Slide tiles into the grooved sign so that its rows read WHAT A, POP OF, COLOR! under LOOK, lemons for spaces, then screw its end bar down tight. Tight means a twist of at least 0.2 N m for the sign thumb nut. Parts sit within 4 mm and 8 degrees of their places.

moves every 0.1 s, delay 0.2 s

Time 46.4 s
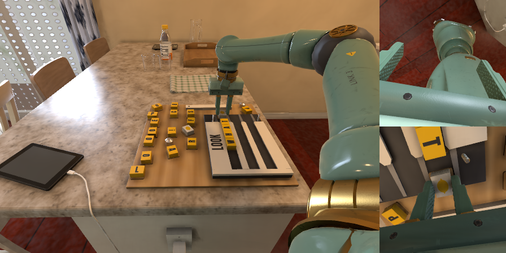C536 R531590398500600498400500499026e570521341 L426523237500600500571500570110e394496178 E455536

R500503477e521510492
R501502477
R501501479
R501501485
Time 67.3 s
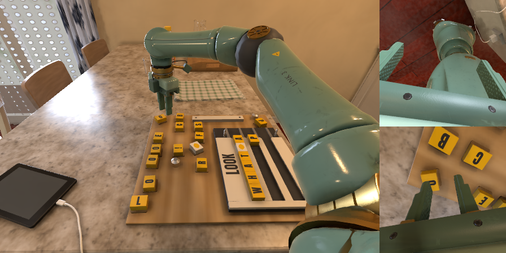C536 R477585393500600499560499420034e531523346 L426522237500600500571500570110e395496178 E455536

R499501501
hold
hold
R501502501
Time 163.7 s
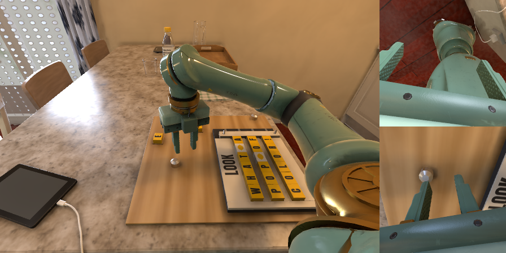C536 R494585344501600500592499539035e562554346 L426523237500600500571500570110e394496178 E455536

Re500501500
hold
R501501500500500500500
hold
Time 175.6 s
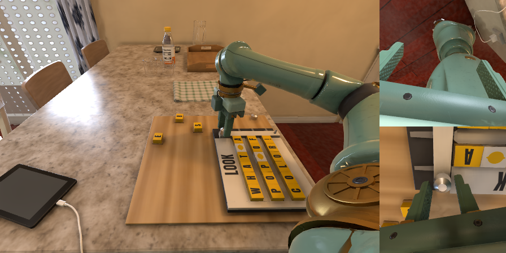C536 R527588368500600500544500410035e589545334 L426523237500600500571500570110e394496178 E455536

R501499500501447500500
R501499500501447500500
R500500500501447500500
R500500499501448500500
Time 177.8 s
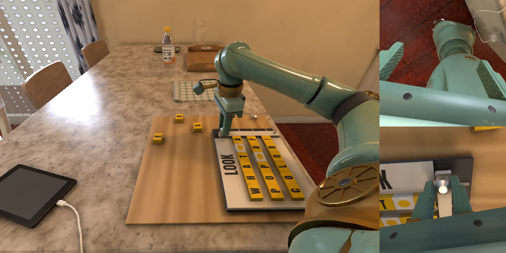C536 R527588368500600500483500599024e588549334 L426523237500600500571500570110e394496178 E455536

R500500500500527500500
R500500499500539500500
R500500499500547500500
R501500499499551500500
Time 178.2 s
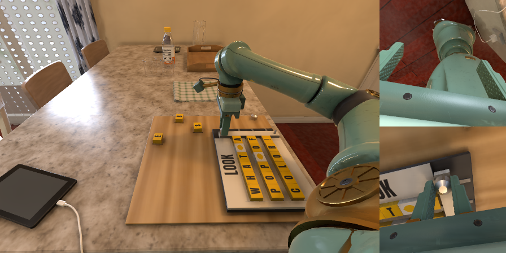C536 R527588368500600500506500600024e588549334 L426523237500600500571500570110e394496178 E455536

R500500498499552500500
R500500498499553500500
R500500498499553500500
R500500498499553500500
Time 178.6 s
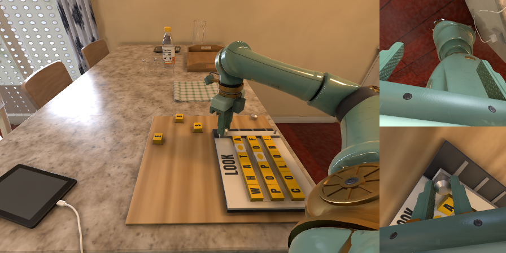C536 R527588368500600500573500569024e589547334 L426523237500600500571500570110e394496178 E455536

R499500497499553500500
R499499497499552500500
R499499497499552500500
R498499497499553501500
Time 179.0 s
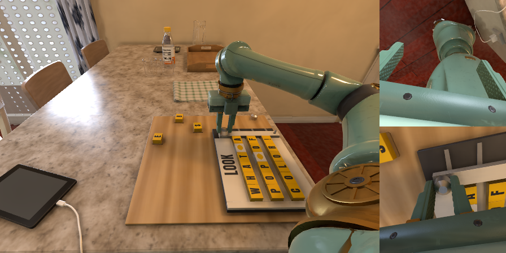C536 R527588368500600500599500485024e589545334 L426523237500600500571500570110e393496178 E455536

R498499498499552501500
R498499498499553500500
R498499499499553500500
R498499499500553500500
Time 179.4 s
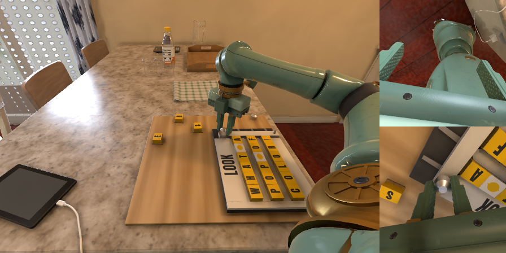C536 R527588368500600500565500424024e589544334 L426523237500600500571500570110e393496178 E455536

R498499499500553501500
R498499499500553501500
R498499500499553501500
R498499500499553501500
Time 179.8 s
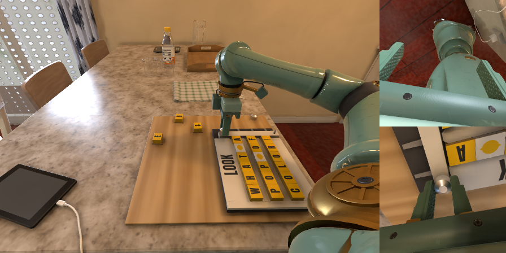C536 R527588368500600500491500400024e589544334 L426523237500600500571500570110e393496178 E455536

R498499500500553500500
R498499500500553500500
R498499500500553501500
R499499500500553501500
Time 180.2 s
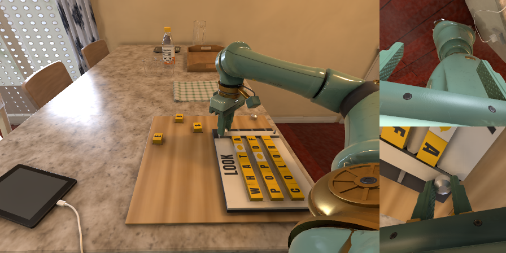C536 R527588368501600500416501446024e589544334 L426523237500600500571500570110e393496178 E455536

R499499500500552501500
R499499500500552501500
R499499500500549500500
R499499500500542500500
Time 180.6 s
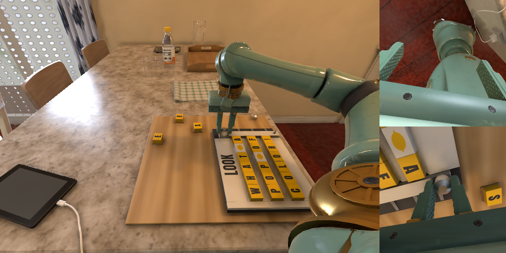C536 R527588368500600500401500514024e590543334 L426523237500600500571500570110e394496178 E455536

R499499500500533501500
R500499500500521501500
R500499500500510500500
hold
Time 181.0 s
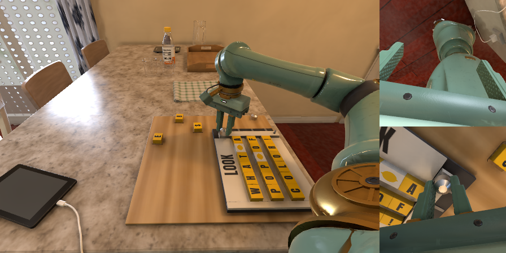C536 R527588368500600500431500573024e590543334 L426523237500600500571500570110e394496178 E455536

hold
R500499500500500500514
R500499500500499500512
R500499500500497500500
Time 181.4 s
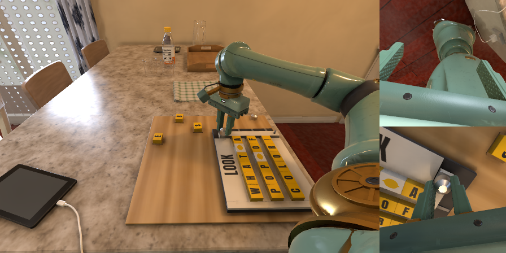C536 R527588368500600500435500576024e590543334 L426523237500600500571500570110e394496178 E455536

R500500500500494500500
R500500500500484500500
R500499499500473500500
R500499499500462500500
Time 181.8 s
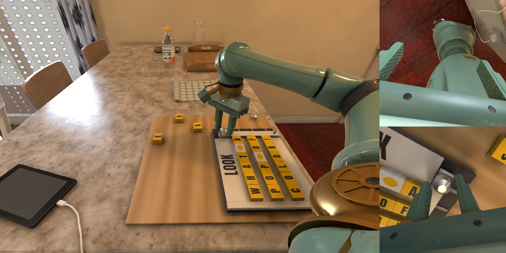C536 R527588368500600500432500573036e590543334 L426523237500600500571500570110e394496178 E455536

R500500500501453500500
R500500500501449500500
R501499499500448500500
R501499499500447500500
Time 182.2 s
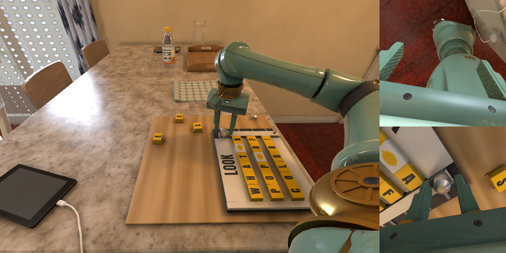C536 R527588368500600500401500517036e589544334 L426523237500600500571500570110e394496178 E455536

R500500500500446500500
R500500500500447500500
R500500500500447500500
R500500500501447500500
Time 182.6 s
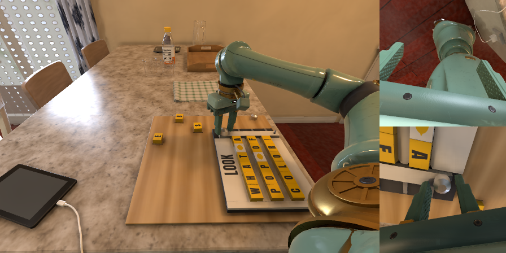C536 R527588368500600500420500441036e589544334 L426523237500600500571500570110e394496178 E455536

R500499499501447500500
R501499499500447500500
R501500500500447500500
R500500500501448501500
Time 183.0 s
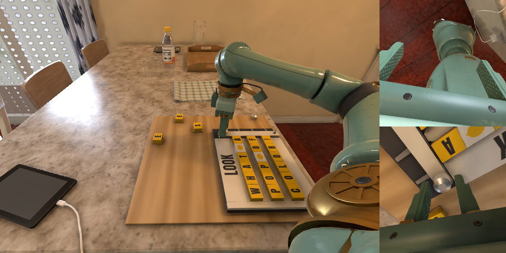C536 R527588368500600500488500401036e589545334 L426523237500600500571500570110e394496178 E455536

R500500499501448500500
R500499499501448500500
R500499500500447500500
R500500500500447500500
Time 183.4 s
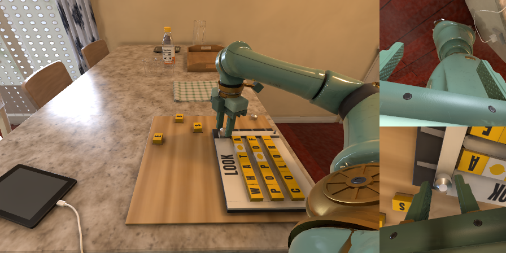C536 R527588368500600500563500422036e589545334 L426523237500600500571500570110e394496178 E455536

R500500500501447500500
R501499500501447500500
R501499499500447500500
R500500499500447500500
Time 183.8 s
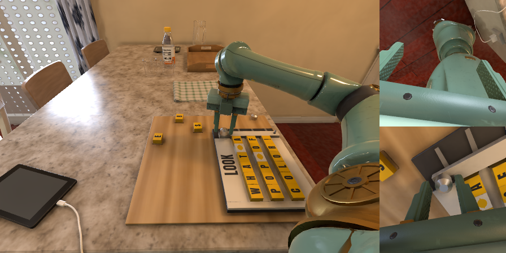C536 R527588368500600500598500481036e589546334 L426523237500600500571500570110e394496178 E455536

R500500500501448500500
R500499500501448501500e500500500
R500499500500447500500
R500499500500447500500
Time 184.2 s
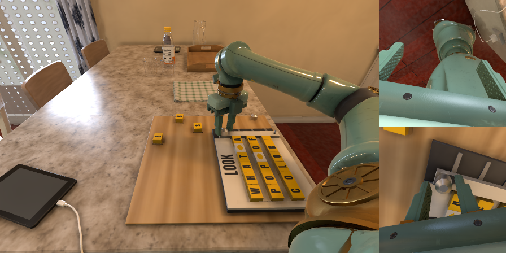C536 R527588368500600500582500558036e589548334 L426523237500600500571500570110e394496178 E455536

R500500500500450500500
R501500499500458500500
R501500499501468501500e503498498
R500500500500480501500
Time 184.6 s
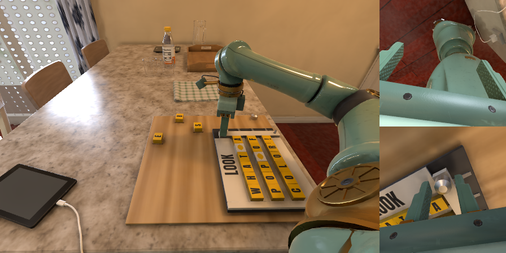C536 R527588368500600500509500600036e588549334 L426523237500600500571500570110e394496178 E455536

R500499500500490500484
R500500500500496500500
hold
R501500500500500500500
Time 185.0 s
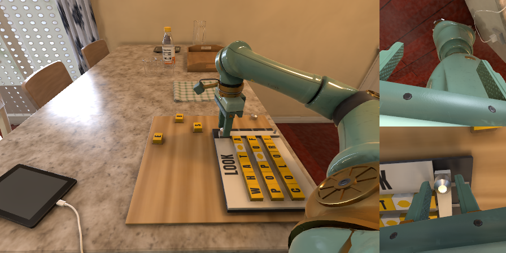C536 R527588368500600500482500598024e589549334 L426523237500600500571500570110e394496178 E455536

hold
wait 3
R501500500500502500500
R501500500500506500500
R501500500500516499500
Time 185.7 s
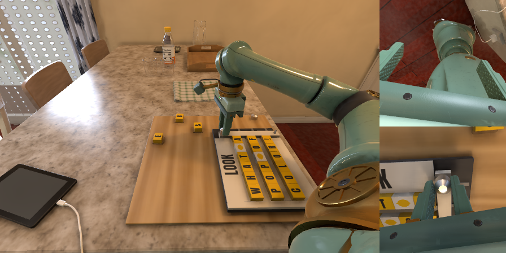C536 R527588368500600500482500598024e589549334 L426523237500600500571500570110e394496178 E455536

R501500500500528499500
R500500500500539500500
R500500499500547500500
R501500499500551500500
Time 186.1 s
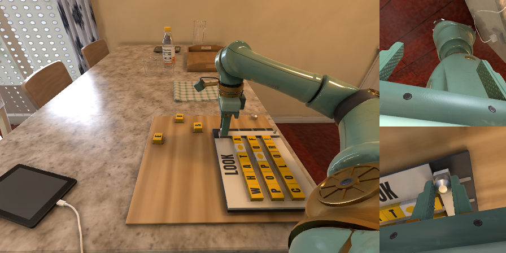C536 R527588368500600500522500598024e589548334 L426523237500600500571500570110e394496178 E455536

R500500499499552500500
R500500499499553500500
R500500499499553500500
R500500498499553500500
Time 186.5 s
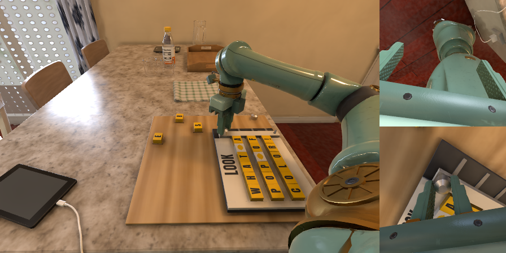C536 R527588368500600500585500553024e589546334 L426523237500600500571500570110e394496178 E455536

R500499498499553500500
R500499498499553500500
R499499498499553500500
R499499498499552500500
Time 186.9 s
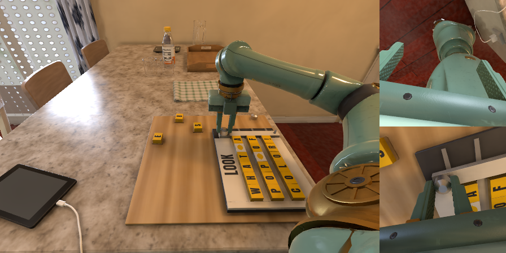C536 R527588368500600500599500485024e589545334 L426523237500600500571500570110e394496178 E455536

R499499498499553500500
R499499499500553500500
R499499499500553500500
R499499499499553501500
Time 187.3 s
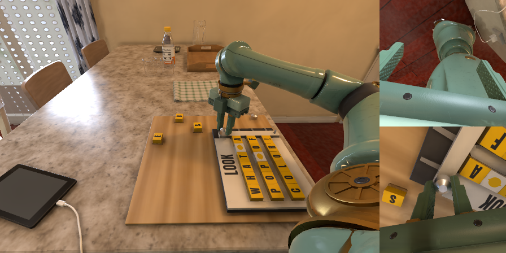C536 R527588368501600500549500413024e589544334 L426523237500600500571500570110e394496178 E455536

R498499499499554501500
R499499499500553500500
R499499499500553500500
R499499499500553500500
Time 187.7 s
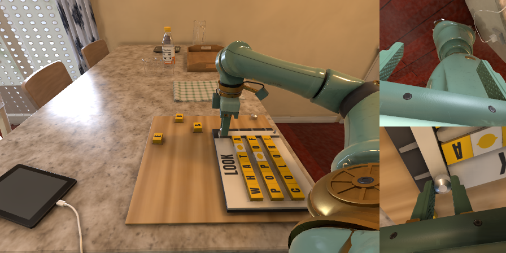C536 R527588368500600500471500404024e589544334 L426523237500600500571500570110e394496178 E455536

R499499499499553501500
R499499499499552501500
R499499499500552500500
R499499499500553500500
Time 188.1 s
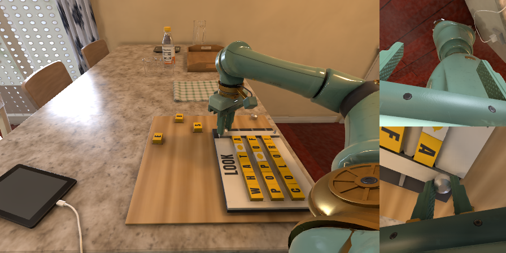C536 R527588368500600500411500455024e590544334 L426523237500600500571500570110e394496178 E455536

R499499499499553500500
R499499499499552501500
R499499499500550501500
R499499500500542500500
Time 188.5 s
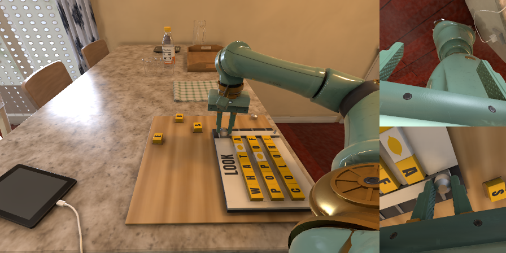C536 R527588368500600500406500533024e590543334 L426523237500600500571500570110e394496178 E455536

R499499500500533500500
R499499500500521500500
R499499500500510501500
hold
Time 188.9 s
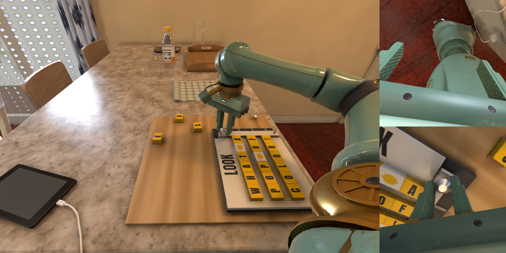C536 R527588368500600500432500573024e589543334 L426523237500600500571500570110e394496178 E455536

R500499500500501500500
hold
hold
R499499500500499500514
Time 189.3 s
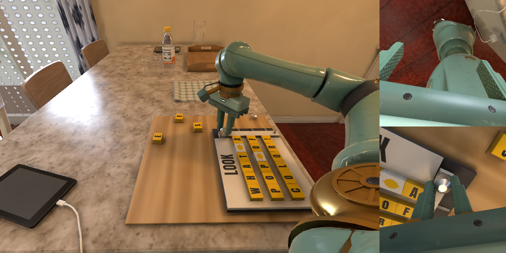C536 R527588368500600500437500577024e590543334 L426523237500600500571500570110e394496178 E455536

R499499500500498500511
R500499499500497500500
R501500499500494500500
R501500500501485500500
